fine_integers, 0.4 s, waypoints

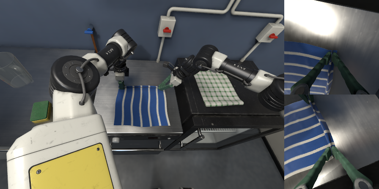R 733 76 857, 11 42 -90, 97 -26 0, 2. L 734 322 854, 1 0 -100, 100 0 1, 2. Camera 258 252 1498, 54 -7 -84, -2 -100 7
73310,7575,85732,-22393,-17152,-5140,189,73371,32156,85407,22214,22178,93,183

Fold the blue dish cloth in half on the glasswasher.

73321,7606,85560,-22391,-17148,-5115,0,73404,32174,85293,22215,22181,85,0
